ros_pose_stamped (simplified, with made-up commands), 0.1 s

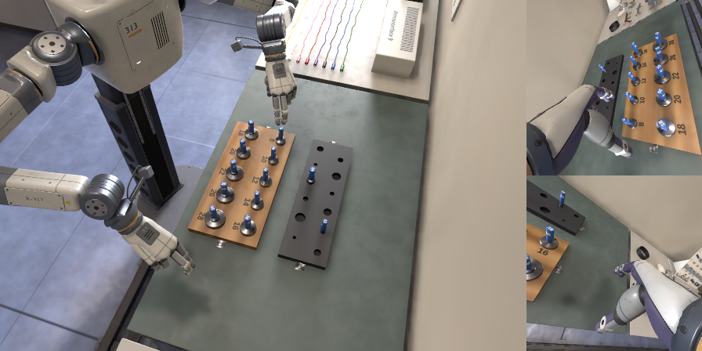R 513 -370 143, 0 0 -100, 99 12 0, 96, tips 15 -12 123, 23 106 124, 6 106 125, -10 40 66, -21 39 60. L 437 151 163, 0 0 -100, -80 60 0, 96, tips 15 12 123, 24 -106 124, 6 -106 125, -10 -40 66, -22 -39 60. Camera 921 -539 1009, -35 46 -82, 80 61 0
right_pose: {position: {x: 0.5127, y: -0.3697, z: 0.1432}, orientation: {x: -0.662, y: -0.749, z: 0.001, w: 0.001}}
right_gripper: {position: 0.0960}
right_thumb: {thumb_x: 0.0148, thumb_y: -0.0125, thumb_z: 0.1227}
right_index: {index_x: 0.0234, index_y: 0.1058, index_z: 0.1243}
right_middle: {middle_x: 0.0062, middle_y: 0.1063, middle_z: 0.1251}
right_ring: {ring_x: -0.0101, ring_y: 0.0403, ring_z: 0.0659}
right_little: {little_x: -0.0211, little_y: 0.0388, little_z: 0.0596}
left_pose: {position: {x: 0.4372, y: 0.1514, z: 0.1634}, orientation: {x: 0.445, y: -0.896, z: 0.002, w: 0.001}}
left_gripper: {position: 0.0960}
left_thumb: {thumb_x: 0.0148, thumb_y: 0.0122, thumb_z: 0.1229}
left_index: {index_x: 0.0236, index_y: -0.1059, index_z: 0.1242}
left_middle: {middle_x: 0.0064, middle_y: -0.1061, middle_z: 0.1251}
left_ring: {ring_x: -0.0101, ring_y: -0.0400, ring_z: 0.0660}
left_little: {little_x: -0.0215, little_y: -0.0388, little_z: 0.0597}

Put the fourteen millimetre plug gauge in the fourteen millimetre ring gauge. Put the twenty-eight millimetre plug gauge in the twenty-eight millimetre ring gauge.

right_thumb: {thumb_x: 0.0149, thumb_y: -0.0126, thumb_z: 0.1226}
right_index: {index_x: 0.0234, index_y: 0.1059, index_z: 0.1244}
right_middle: {middle_x: 0.0061, middle_y: 0.1059, middle_z: 0.1256}
right_ring: {ring_x: -0.0102, ring_y: 0.0402, ring_z: 0.0659}
right_little: {little_x: -0.0216, little_y: 0.0389, little_z: 0.0599}
left_pose: {position: {x: 0.4490, y: 0.2023, z: 0.1633}, orientation: {x: 0.491, y: -0.871, z: 0.002, w: 0.001}}
left_thumb: {thumb_x: 0.0148, thumb_y: 0.0123, thumb_z: 0.1228}
left_index: {index_x: 0.0235, index_y: -0.1057, index_z: 0.1239}
left_middle: {middle_x: 0.0064, middle_y: -0.1063, middle_z: 0.1251}
left_ring: {ring_x: -0.0101, ring_y: -0.0399, ring_z: 0.0656}
left_little: {little_x: -0.0216, little_y: -0.0388, little_z: 0.0595}
